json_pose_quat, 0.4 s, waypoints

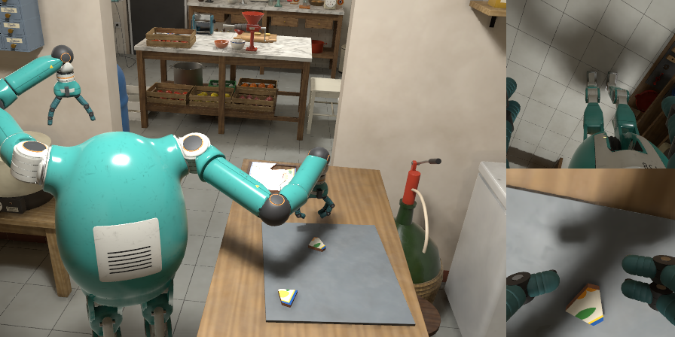R -89 -638 73, 1 -1 -100, -9 -100 1, 50, tips 0 -34 131, 12 33 132, -12 33 132. L 420 128 314, 0 0 -100, 0 -100 0, 126, tips 0 75 145, 12 -74 147, -12 -74 147. Base. Camera -1354 58 993, 83 -31 -46, -32 -94 4
{"right": {"position": [-0.089, -0.638, 0.073], "rotation": [0.004, 0.999, -0.043, 0.005], "gripper": 0.050, "thumb": [0.000, -0.034, 0.131], "index": [0.012, 0.033, 0.132], "middle": [-0.012, 0.033, 0.132]}, "left": {"position": [0.420, 0.128, 0.314], "rotation": [0.000, -1.000, 0.000, 0.000], "gripper": 0.126, "thumb": [0.000, 0.075, 0.145], "index": [0.012, -0.074, 0.147], "middle": [-0.012, -0.074, 0.147]}, "base": [0.000, 0.000, 0.000]}

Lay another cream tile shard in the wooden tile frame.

{"right": {"position": [-0.168, -0.619, 0.055], "rotation": [0.000, 1.000, -0.010, 0.000], "gripper": 0.051}, "left": {"position": [0.421, 0.128, 0.314]}}
